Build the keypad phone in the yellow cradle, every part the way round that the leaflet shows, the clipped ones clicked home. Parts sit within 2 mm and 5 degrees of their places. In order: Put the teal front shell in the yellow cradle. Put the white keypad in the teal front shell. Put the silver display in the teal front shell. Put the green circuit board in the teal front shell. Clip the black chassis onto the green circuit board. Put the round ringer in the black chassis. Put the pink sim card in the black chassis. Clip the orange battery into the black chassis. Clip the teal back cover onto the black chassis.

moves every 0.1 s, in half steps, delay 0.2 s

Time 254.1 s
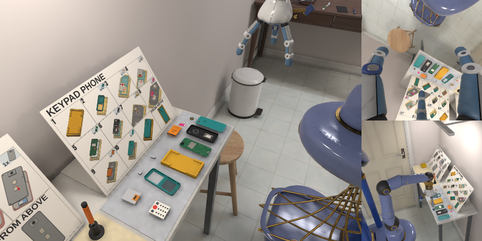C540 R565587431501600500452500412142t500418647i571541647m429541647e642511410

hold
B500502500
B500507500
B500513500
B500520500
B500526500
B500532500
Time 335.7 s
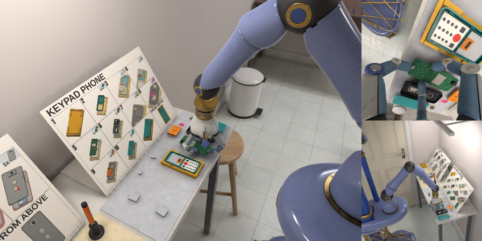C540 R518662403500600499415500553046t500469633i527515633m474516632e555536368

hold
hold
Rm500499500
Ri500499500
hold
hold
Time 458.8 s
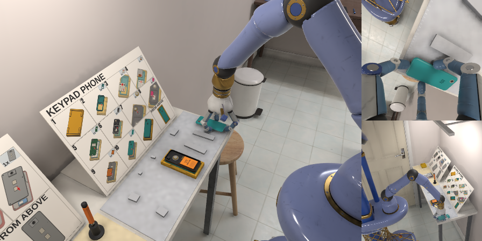C540 R534664433499600499413500549053t500465637i530517636m470517635e565541388

R500496500
R501494498
R501494498
R500490500
R500488500
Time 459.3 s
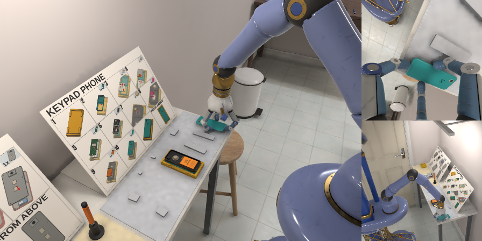C540 R534663433499600499413500549053t500465637i530517636m470516636e566540387

R500492500
hold
Rm503499499
Rt500502499i496498498m504499498
hold
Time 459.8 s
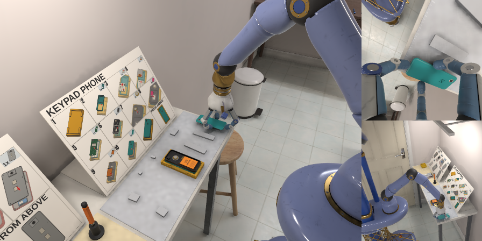C540 R534661433499600499413500549052t500465637i529517636m470516635e566540387

R500498500
hold
hold
Ri497499499
hold
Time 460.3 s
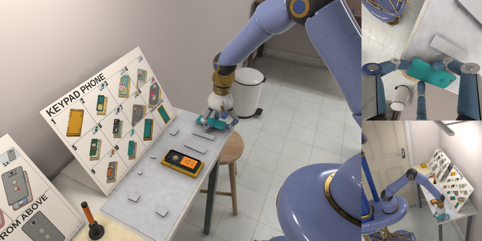C540 R534661433499600499413500549052t500465637i529516635m470516635e566539387

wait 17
Ri497500499m503498499
hold
hold
hold
hold
hold
hold
hold
hold
hold
hold
R497492491502500501500
R492486483
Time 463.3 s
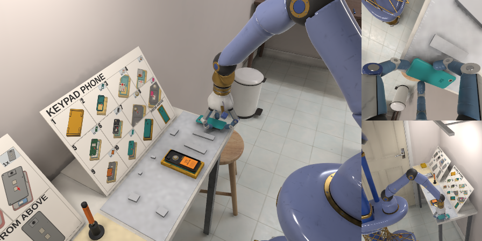C540 R534661433499600499413500549052t500465637i529517635m470516635e566539387

R488484478502498501500
R485488475
R482490468
R481488467
R481490465500498500500
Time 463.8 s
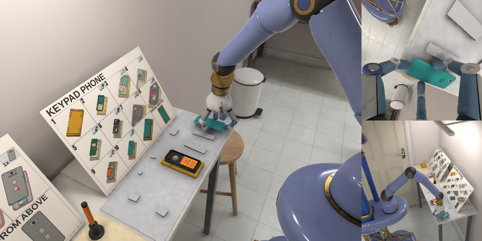C540 R531658427499600500413499549052t500465637i529517635m470516635e566536381

R479494467
R479496465502500501500
R480496463m504499498
R478494462
R478494462500498500500
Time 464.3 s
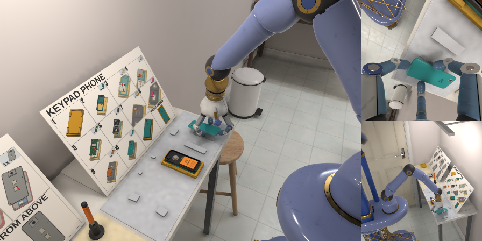C540 R525656417499600502412498548052t500465637i529517635m470516635e563533375

R478496460
R478498460502498501500i497499499
R478498460
R478500460
R480500463502498501500
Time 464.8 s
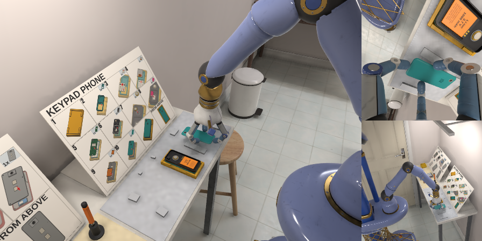C540 R519655407498600503412497547052t500466637i529517635m470516635e561532368

R480500461
R480502461
R480502463
R479502465502498501500
R481502465
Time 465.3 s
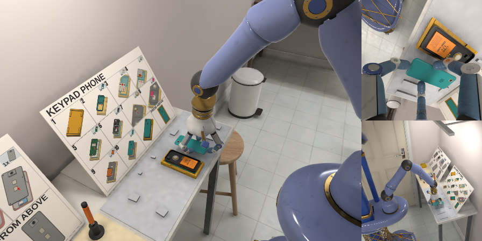C540 R514656396498600504411497546052t500466637i529517635m470516635e558531362

R483504466
R484506470
R485506473
R488506478501498502500
R493504488
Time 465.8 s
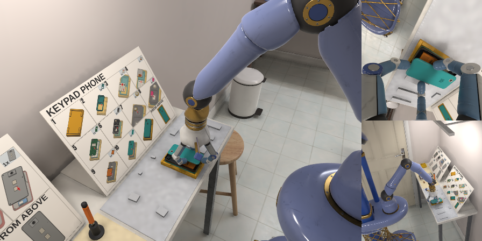C540 R509657388498600505411496545052t500466637i529517635m470516635e556532358

R497502495500500500500
R500500500
hold
hold
hold
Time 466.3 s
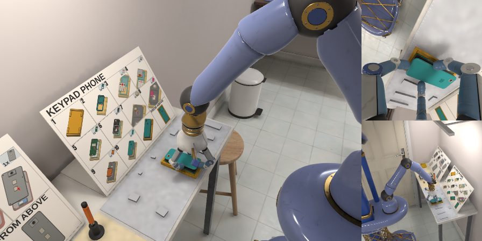C540 R507658385497600505411495545052t500466637i529517635m470516635e555532356

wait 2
R499500502
R499502504
hold
R501502502499502502500
hold
R499500502
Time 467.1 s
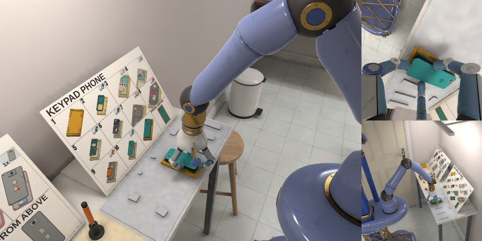C540 R507658385497600505411495545052t500466637i529517635m470516635e554532357

hold
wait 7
R500500500
R501502498
hold
R500500500500502500500
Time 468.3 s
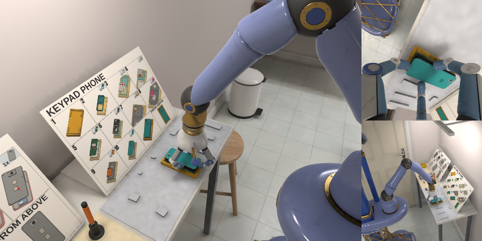C540 R507658385497600505411495546052t500466637i529517635m470516635e554532357

R500500500
hold
hold
Ri498498499
hold
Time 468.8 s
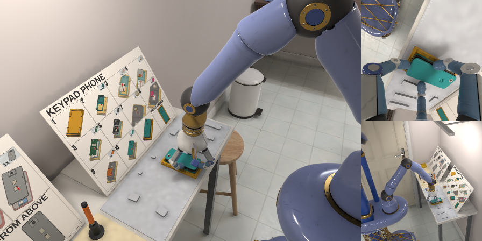C540 R507659385497600505412495546052t500466637i529517635m470516635e554533357

hold
Ri497499499
hold
Ri497500499
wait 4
R500500500
hold
R500502500
hold
hold
hold
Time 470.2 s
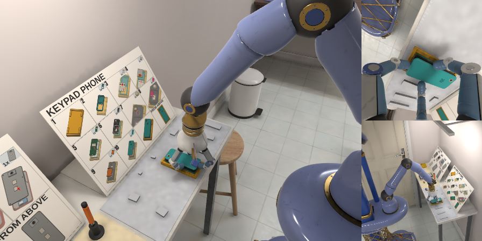C540 R507659385497600505412495546052t500466637i529517635m471516634e554533357

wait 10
R500498500i498500500m502499500
R499496502t500501500i499500500m501500500
R499496502t500499501i501500501m499500501
R500496500i502501502m498501502
Rt500497503i502501503m498501503
Rt500496504i503502504m497502505
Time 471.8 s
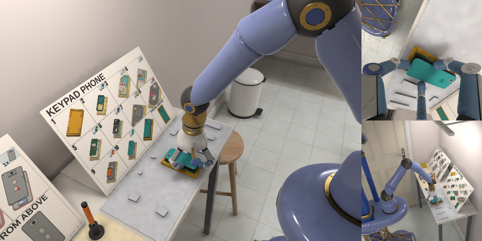C540 R507658385497600505412495546054t500465638i531517636m470517636e554532357

Rt500497503
Rt500499501
Rt500500499
hold
hold
hold
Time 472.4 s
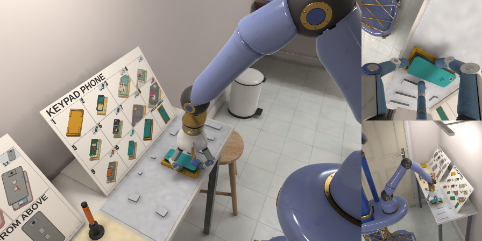C540 R507658385497600505412495546061t500462641i534519640m466519641e554532357

hold
R500502500
R500504500t500502498i497499497m502499497
R500504500t500502499i497498499m503499499
hold
Rt500501499i499500500m500501500
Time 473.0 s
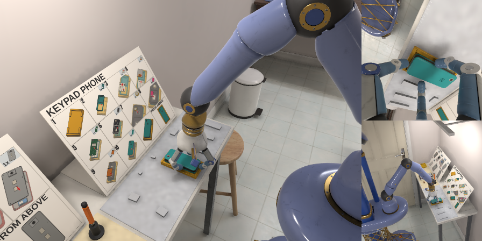C540 R507659385497600505412495546057t500463639i532518638m468518639e554533357

R500500500t500500501i498499499m502499499
R502502501t500500501
Rt500501500i498499498
Rm502499499
hold
Rt500500499i501501500m499501499
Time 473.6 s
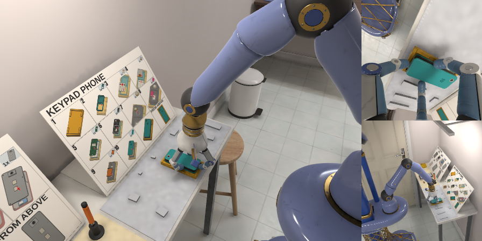C540 R507659385497600505412495546055t500464639i531517638m469517638e554533357

Rt500500499m499501499
Rm499501499
hold
hold
R499498502t500498501i501501502m499501502
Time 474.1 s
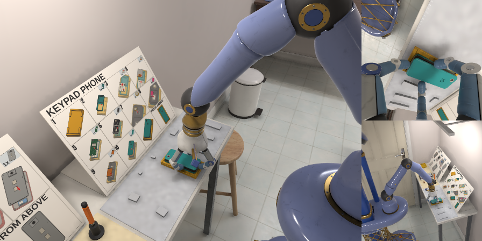C540 R507659385497600505412495546056t500465638i532518637m468518637e554533357

R498494501
R500492500t500498502
R501490498t500499501
R500486500
R500484500t500502498i497498497m503498497
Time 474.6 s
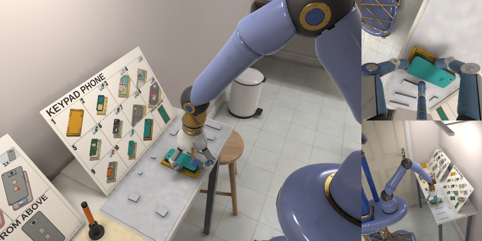C540 R507658385497600505412495546059t500463639i533519639m467519639e554532357

R499488502498500499500t500510493i493496493m508495493
R498494501t500512493i490494494m510494494
R495496503i490494497m509494497
R493496502498500499500i491495499m509495499
R493498504i495497499m505497499
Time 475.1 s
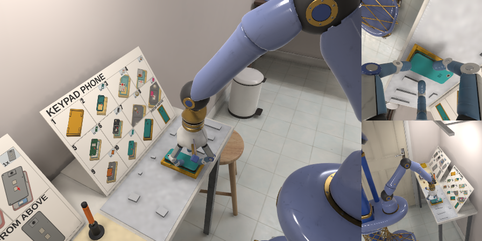C540 R507655386497600504412495546040t500473633i525514633m475514633e556531357

R492498506499500498500t500502500i495497499m505497499
R493498504t500503501i496498500m504498500
R491498503498500499500t500506500
R490500505496500499500t500505500i498499500
R492500506t500505500
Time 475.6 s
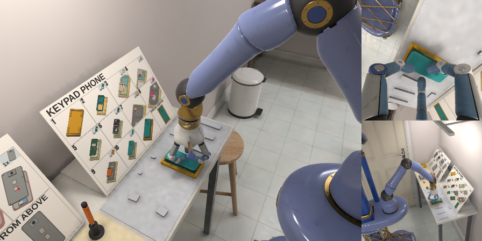C540 R505654387498600503412497547025t500476632i517510633m483509632e555532358

R491500503498500499500t500500499i497498499m503499499
R491502503t500502498i494497497m506497497
R493504504498500499500t500501500i499499500m501499500
R493504504i502501501m498501501
R495506503498498499500
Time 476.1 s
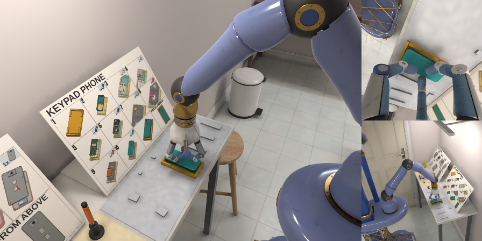C540 R502655388499600501412498547016t500481632i513508632m487508632e553534360

R495508503
R497506503498500499500
R500506500
hold
hold
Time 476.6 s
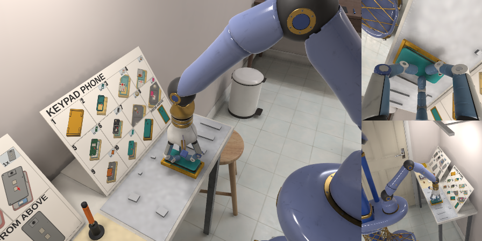C540 R501657389500600499411500546018t500483632i514508633m486509632e552536361

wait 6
R499502502
R499504502
R500506500
hold
R500502500
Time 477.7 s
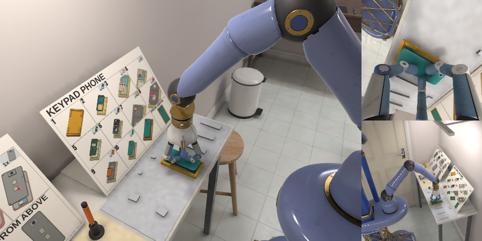C540 R501658389500600499411500546018t500483632i514508633m485509632e551537362

hold
R502502501
hold
hold
R500500500
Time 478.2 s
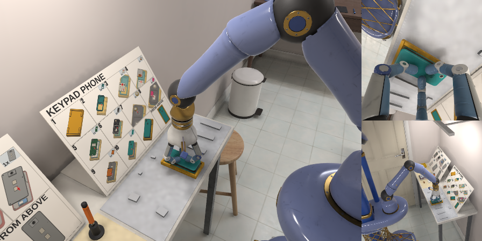C540 R501658389500600499411500546018t500483632i514508633m485509632e551537362

R500502500
hold
hold
R501502498
hold
R500500500
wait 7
Ri501501500
hold
hold
hold
Ri500500501
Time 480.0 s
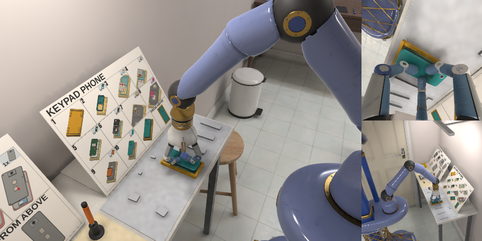C540 R501659389500600499411500546018t500483632i515509632m485509632e551537362

hold
Rm499500501
R500500500500498500500
Ri500499500
R502502501500498500500
hold
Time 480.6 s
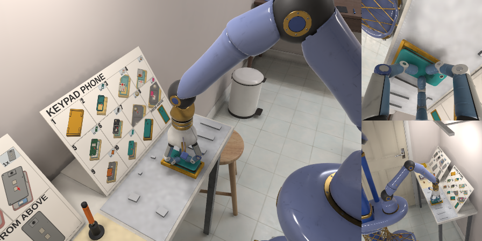C540 R501659389500600499411500545018t500483632i515509633m485508633e551537362

R499500502500498500500
R499500502
hold
hold
Ri500501500m500500499
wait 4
R500502500
hold
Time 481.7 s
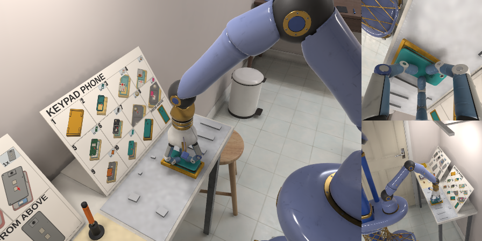C540 R501659389500600499410500544018t500483632i515509633m485508632e551537362

R500504500
R500506500
R500506500m500500501
R500508500t500500501i500500501
R500510500
R500512500
R500514500i500499501
R500516500
hold
R500500500i499499500m501500500
Rt500502499i496498498m504498498
Rt500503498i496497497
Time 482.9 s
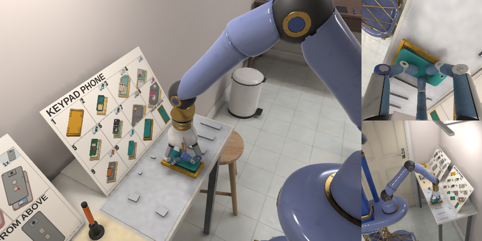C540 R501659389499600499410500544018t500483632i515509632m485508632e551537362

Rm504498498
Rt500502499i498499499
Rt500501500i499500500
Rt500497502i504503503m496502503
hold
hold
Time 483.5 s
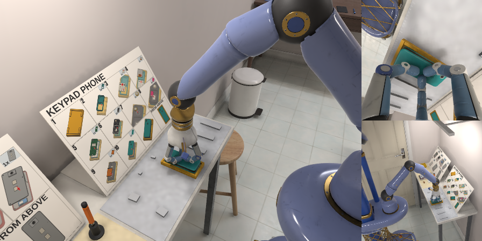C540 R501659389500600499410500544009t500486631i510506630m490506630e551538362

Rm497501501
Rt500499501m497501501
R500500500i502501501
R500492500m498501501
R501484498t500499501i501500501m498501501
R501478496m500501500
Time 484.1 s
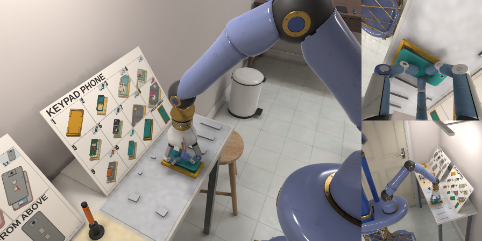C540 R501658389500600499410500544019t500483633i515509632m485508632e551537362

R501476496t500496500i503502500m497502500
R502476494t500491500i508505500m493505500
R502476492t500486500i512507500m488507500
R502474488t500486505i515509507m485508507
R502474486t500484512i512507511m487507511
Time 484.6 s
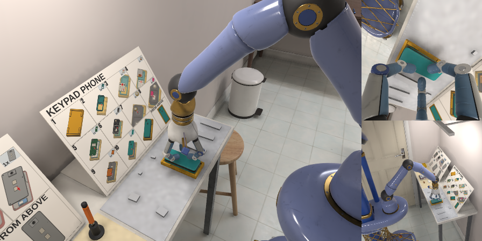C540 R501652387499600499410500544035t500474633i522513633m478513633e554533360

R503476484t500484512i515509512m485509512
R505478483t500483507i516509507m485509507
R503478482t500484502i517510503m484510503
R503480482t500484500i516509501m484509501
R503482482t500481500i516509500m483509500
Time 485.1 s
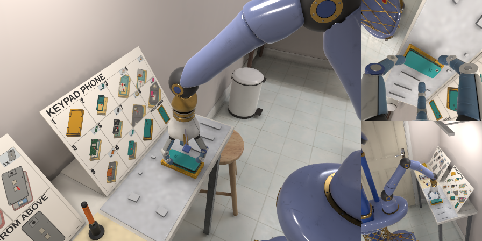C540 R502646383499600499410500544083t500451647i543525646m457525646e557530357

R504484480t500482501i516509500m484509500
R504484480t500481500i515509500m485509500
R504486480t500489500
R503488482
R502490486t500498500i501500500
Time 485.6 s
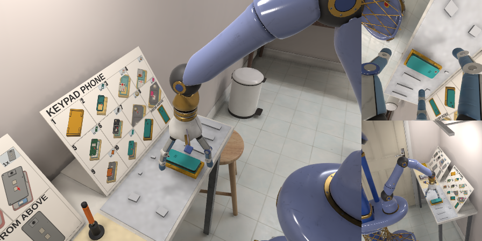C540 R503641378500600499410500544142t500419647i570541647m430541647e561526353

R502496492t500499500
hold
R500500500
hold
hold
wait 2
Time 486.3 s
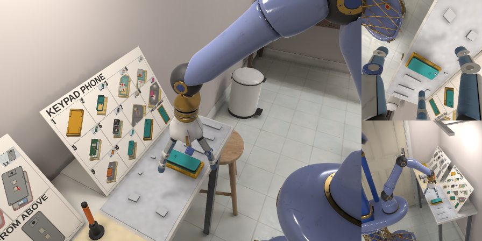C540 R503640376500600499410500544142t500418647i571541647m429541647e562525352

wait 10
R506492495
R509482490
R512474489
R512472487
R515470486
R515470486
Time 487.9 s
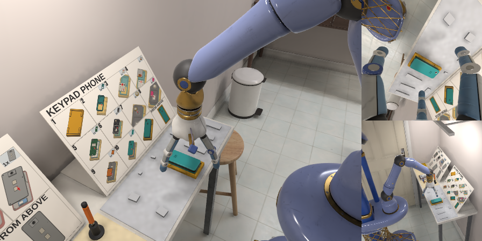C540 R506635373499600499410500544142t500418647i571541647m429541647e566523350

R514470488
R514470489
R511472491
R509478492
R504488495
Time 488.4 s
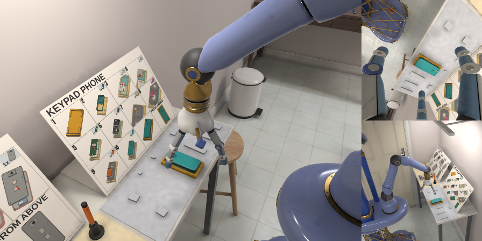C540 R509627370499600499410500544142t500418647i571541647m429541647e574519348

R501496498
hold
hold
hold
hold
